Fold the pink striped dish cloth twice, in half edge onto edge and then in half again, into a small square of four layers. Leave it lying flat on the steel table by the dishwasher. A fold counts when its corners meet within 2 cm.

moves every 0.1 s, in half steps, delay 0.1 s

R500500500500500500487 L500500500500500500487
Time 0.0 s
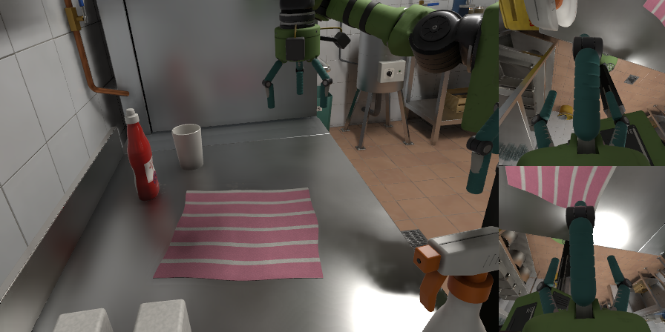C527 R520557429500600500424500565102e541514494 L564548331500600500424500565102e631502317

R499506506504498500500 L482512519499504506500
R497518516508496499478 L452532546499510514475
R494530524514496497500 L428552572496516520500
R492538527516496497485 L415562583496518522487
R492542527516494497500 L414566585496518524500e451526532
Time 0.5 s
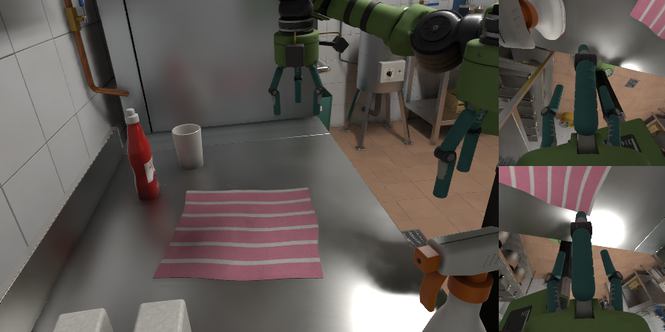C527 R519560432501600506423497563073e541514494 L555554339492600499428495569074e627504319

R494546528516494499487 L417568583498518526486
R496550526516494499500 L421570580498518526500
R498556526516494499489 L421574578498518526489
R496564524516494497500 L423580576498518526500
R494570524516494497494 L426586572496518526494e457544538
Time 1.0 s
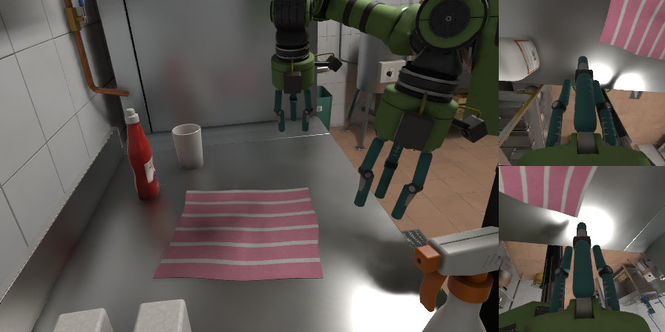C527 R518571438501598518420490559043e540514494 L537569357474596499440485579043e616512326

R494576522514494497500 L432588566496518524500
R496578520514496499496 L439590559496518522496
R499580516512496499500 L450588550498516520500
R499580512512496499500 L456584542498512520500
R497584510510496499500 L463582533498510518500
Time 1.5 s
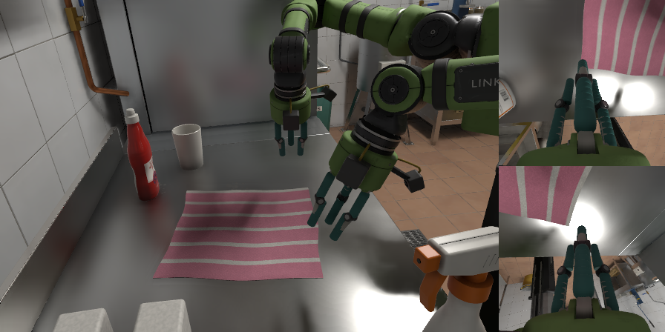C527 R517591443502595530417485554033e536519490 L522591372457590501456478587033e606526336

R497588510508496499500 L470582528499510514500
R497570508506498501500 L480564518499508510500e489540517
R500540504502498500497 L489536509e495518510
R500512500500500502497 L498512502
R502500500500500500497
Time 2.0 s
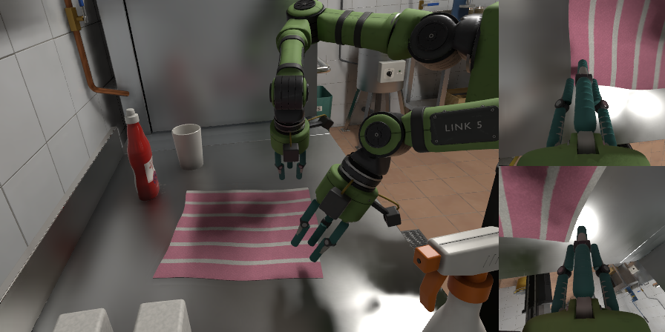C527 R516603444502594534416483552030e532526488 L518603376451587503462475589033e604533340

hold
R500500500500500500500
hold
hold
hold
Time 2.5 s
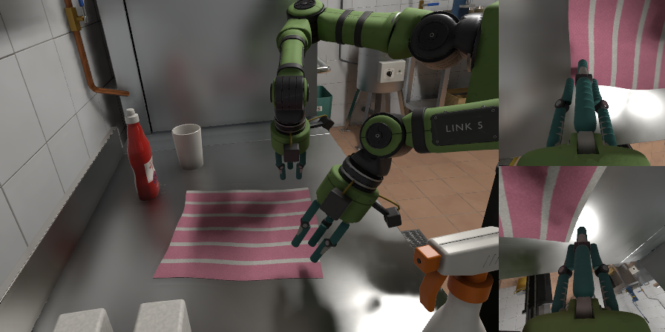C527 R517603444502594534416483552029e532526488 L518603376451587503462475589033e604534339

R506512499 L500514498
R510526499 L500528498
R514538499 L500538500
R512540499 L500540502
R514540499 L500540500
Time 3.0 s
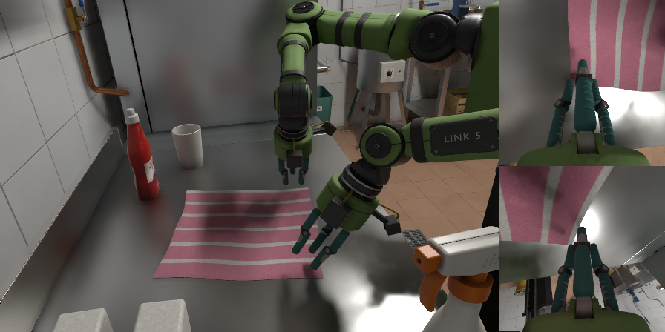C527 R518608444502594534416483552029e532528488 L518608375451587503462475589033e604536340

R514538499 L502538500
R510526501 L500526500e500528502
R504518498500500500490 L502518502500500498490e502526500
R496518500 L502518504500500498490
R490518497500500496490 L501518506500500498490
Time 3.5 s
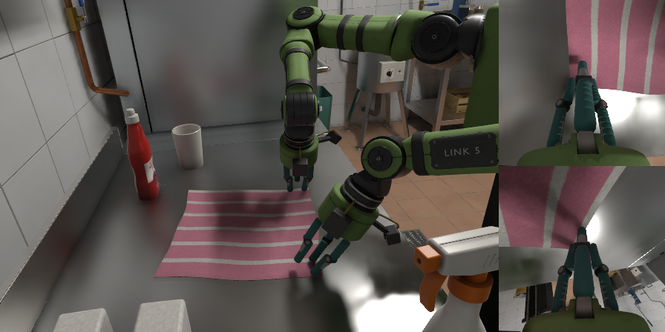C527 R521612443501594534417482552025e531531487 L519612376450587503462475589022e604541340

R486518499500500496490 L501518508498500498490
R484520499500500498490 L503520510498500498490
R484518499502500498493 L501518508498500498494
R484518499 L501518508
R486518499500500500500 L501518506500500496500
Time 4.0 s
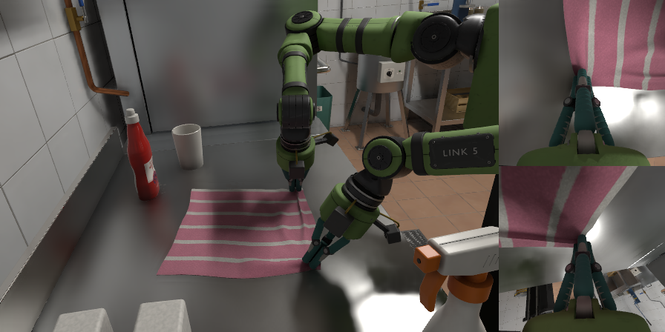C527 R519613442502594534416483552004e530533486 L520613378450586503462475589005e604542341

hold
hold
L498518502500500496490
L498516502
hold
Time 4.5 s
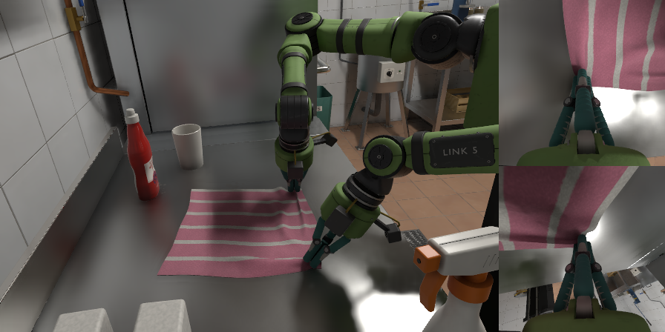C527 R518613442502594534416483552004e530534486 L520613378450586503462475589004e603542341

hold
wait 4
Re496496496 Le500504502
hold
Re495490492 Le500506502
hold
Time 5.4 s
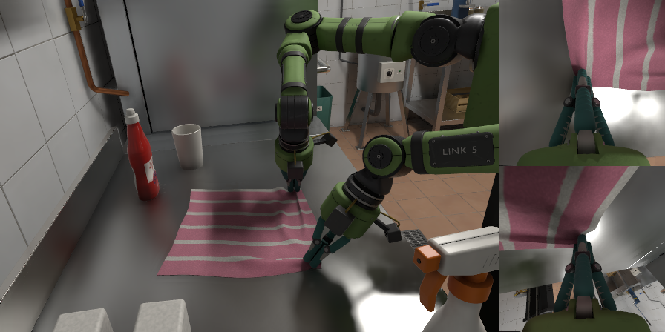C527 R518613442502594534416483552004e530532485 L520613378450587503462475589004e603542341

Re493484487
Re493482487
Re491470485
R494514503e492466481 L496512502
R492492503e497448484 L494492497
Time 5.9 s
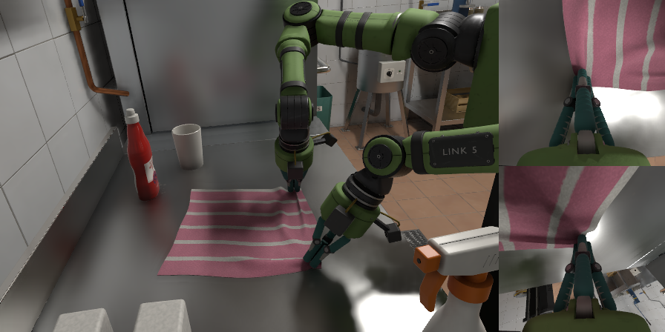C527 R518613442502594534416483552004e529528483 L520613378450587503462476589004e603542341

R490466501e503436484 L493466493
R496436496 L493430485500500496500
R509412487 L504404480501500494500
R528404476 L516392473501500490500
R537406469 L523392468499498488500
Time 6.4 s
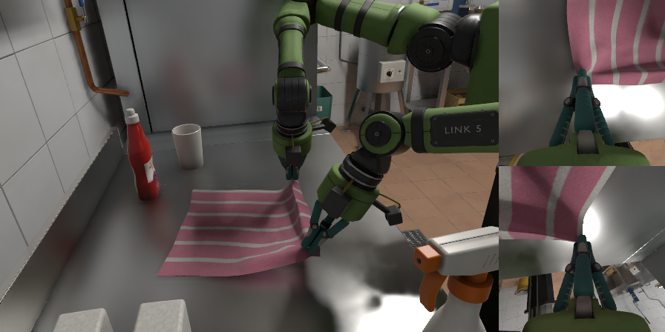C527 R518602441502594534416483552005e530514480 L519601376453588503461477589004e604536339

R539408463 L525394466499500488500e518434475
R539408463 L529396466499500490500e524434472
R543406466 L535396469e531436468
R549404470 L543398472e535442465
R553404472 L548400474e539446463
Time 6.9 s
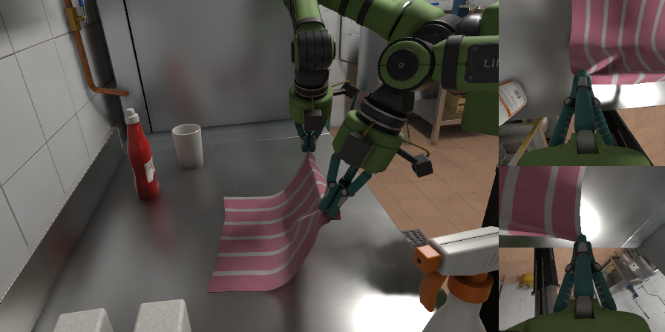C527 R528578432502594534416483552005e535501479 L527575368459591502460480589004e610519331

R554406477 L552404474e543444464
R556408477 L556408477
R554408480 L558412479
R543412488 L545418486
R527420494e534464499 L529424492
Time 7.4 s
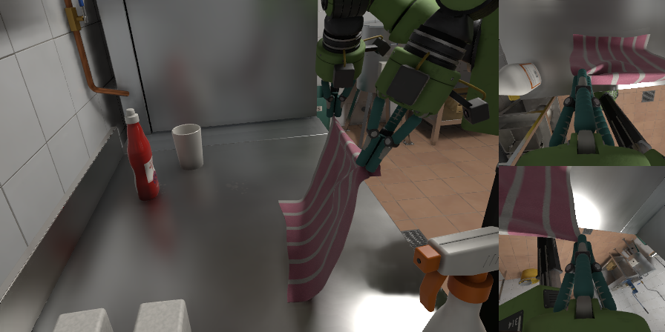C527 R539559428501594534416482552005e540492477 L538556363459591502460480589004e619510324

R514432497e530472501 L512434499
R504442500e524478500 L504442500
R502450500e518484502 L500450500
R500454500e516488499 L500454500
R500456500 L498458500
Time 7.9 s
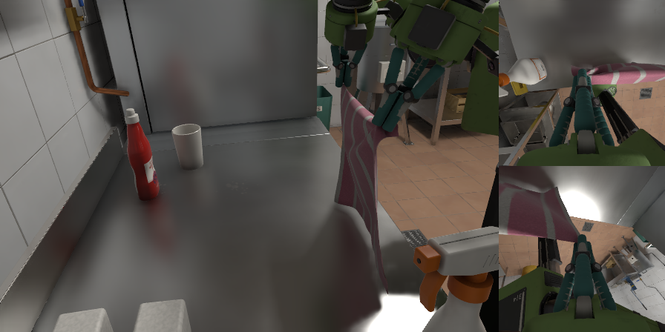C527 R542544428502594534416483552005e547485478 L541540363460591502459480589004e622502325

R496462500 L496462502
R484478501 L486476501
R474498502 L474496502
R462520503 L462520503
R451538504 L452538502
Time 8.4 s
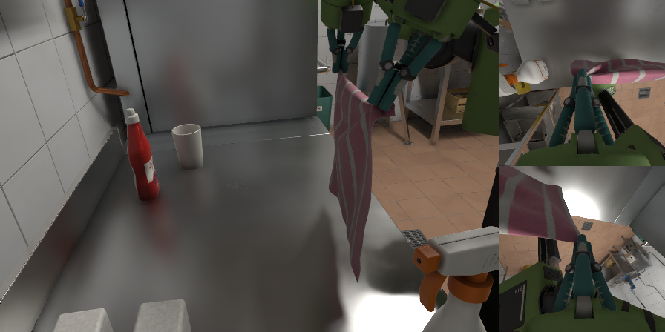C527 R538540428502594534416483552005e547485478 L537536363460591502459480589004e619501329

R442554503 L442554503e464528527
R435564505 L434564502e459534533
R429572504 L429574504e452542540
R427578504 L427578504e450550546
R425582504 L425582506e453556552
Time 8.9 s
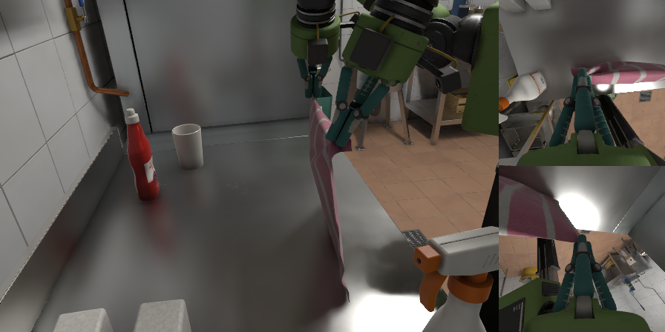C527 R524554429503594534416483552005e539493477 L523551364460592502459480589004e610510337

R431578504 L431578504e455554556
R451554504 L452554502
R476526502
R496506500 L496504500
hold
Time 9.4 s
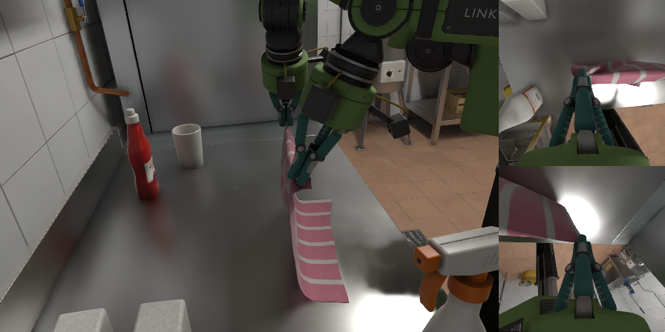C527 R514565429503594534416483552005e534498475 L513561364460591502459480589004e603517345

hold
hold
hold
R498500500 L498502500
R498500500 L498500500
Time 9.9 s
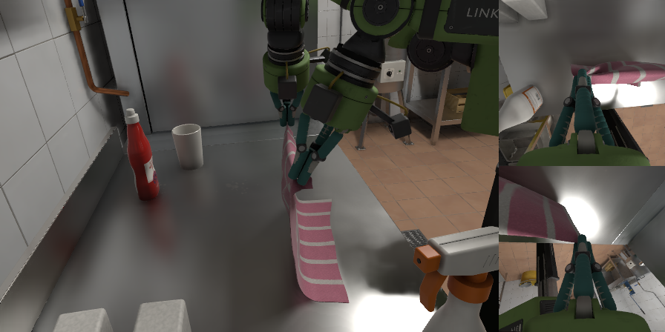C527 R514565429502594534416483552005e534498475 L513561364460591502459480589004e604517345

hold
hold
hold
hold
hold
hold
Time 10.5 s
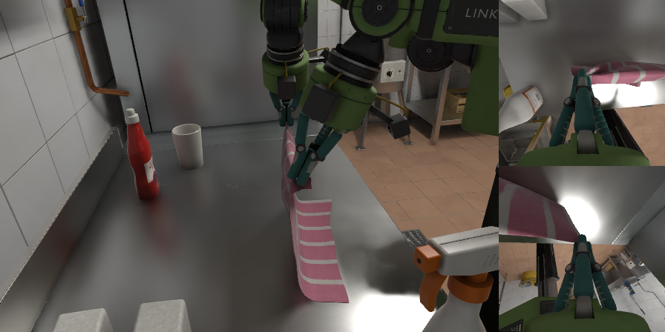C527 R514565429502594534416483552005e534498475 L513561364460591502459480589004e603517346

R478518502500502500500 L474520504503502514500
R455536506500504500500 L447540506503504530500
R439558509500506500500 L427562508505506541500
R439568509500506500500 L427570508503506540500
R463574505500504500500 L451576508502506524500
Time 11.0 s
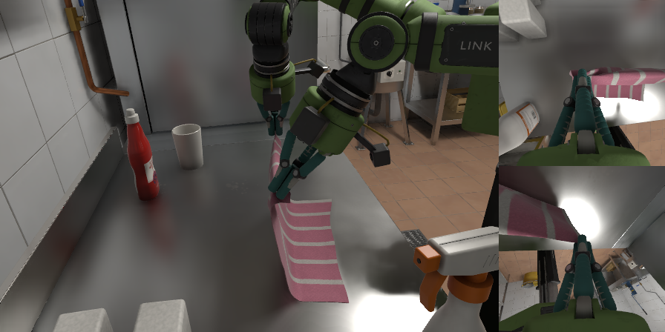C527 R505573430503594534418483555004e531502473 L502570365443582505467471590004e603525343

R492574503 L486576505500504504500
R524560500 L522562500497502484500
R547544496 L549548496497500470500
R563538493 L571542492497500466500e503512484
R573544490500502500500e496502496 L583548491497500470500e515512461
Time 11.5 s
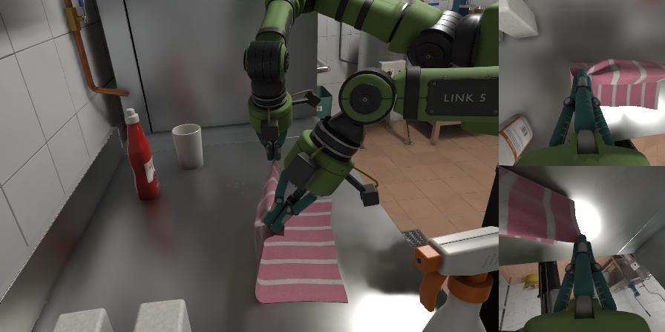C527 R508586430503594534418483555004e528506472 L505583366449586505466474591004e602531344

R575554492 L583558489498500480500
R571560492 L577568490499500488500
R559568493 L565576491
R547566494 L553574494
R528548498 L532554499
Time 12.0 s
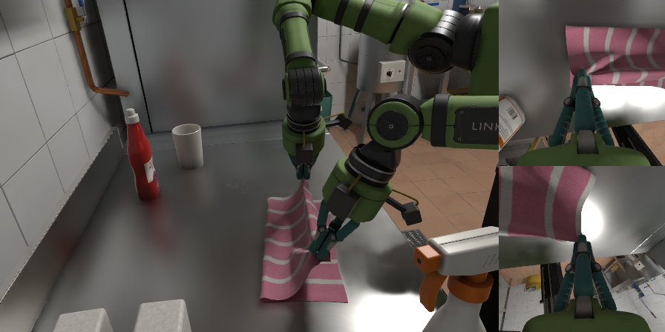C527 R524600428504594535419483556004e525508467 L523598363459591504464480591004e608537331

hold
R502506500 L504506500
hold
hold
hold
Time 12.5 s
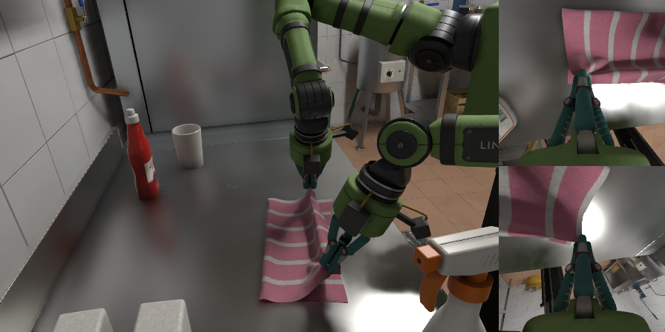C527 R526603428504594534419483556004e524509466 L525602363460591504464480591004e609539330

hold
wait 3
R514514503500500498500 L502516504496502500500
R525528508499502494500 L503532508494502501500
R529538509 L505546512494502501500
R522538506 L507544513e495514508
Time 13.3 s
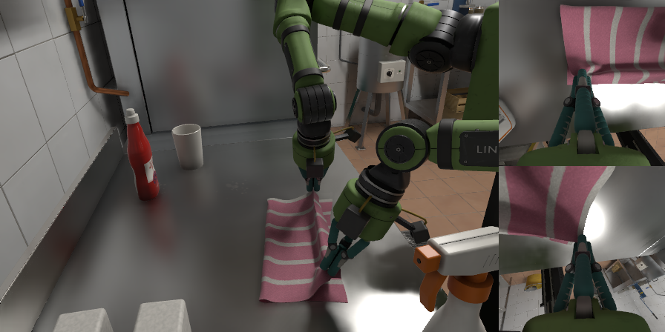C527 R528606429506594534419485557004e524510466 L525605364459591502464482592004e609540331

R514536501500500498500 L507540509
R510532501500500498506 L506532504500500500510
R506522501 L504520500500500500506
R508508503500500500515 L498508496500500500510
R510500503 L497500492
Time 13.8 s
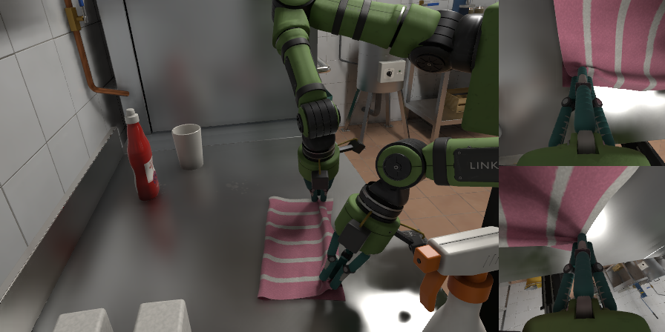C527 R531612430507594534419486557012e522514464 L526612366459591502465482592010e608543332

R512500505500500500512 L493498489500500498518
R512500505 L491500489
R510502505 L493502489
R508500503 L495500492
R504496502 L496494496
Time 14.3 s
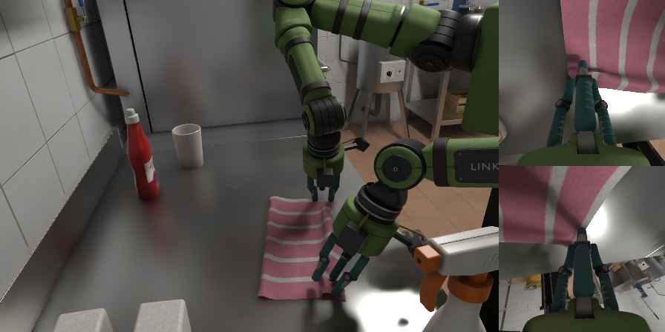C527 R534612430507594534419485557030e522513464 L525611364460591502465482592031e608543332

R502484502 L498484498
R500468502 L498472498500500500510
R500432500 L497466494502500500500
R502402500 L495468488504500500519
R502380500 L494470481504500500500
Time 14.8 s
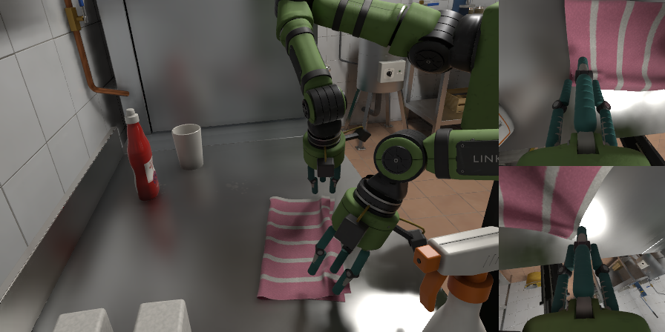C527 R534604431507594534419486557031e524511468 L524607363460592502465482592044e609541331

R502382500 L494474479504500500500
R500418502 L495482486
R500460502 L497492494502500500500
hold
hold
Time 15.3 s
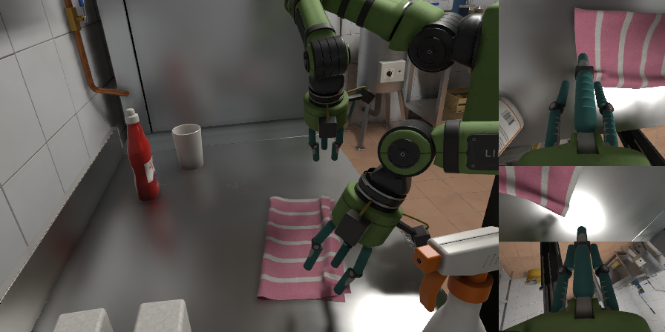C527 R534585431507594533419486557031e531504476 L523602360460591504465480591051e610539330

hold
hold
hold
R500498500
L502500502
hold
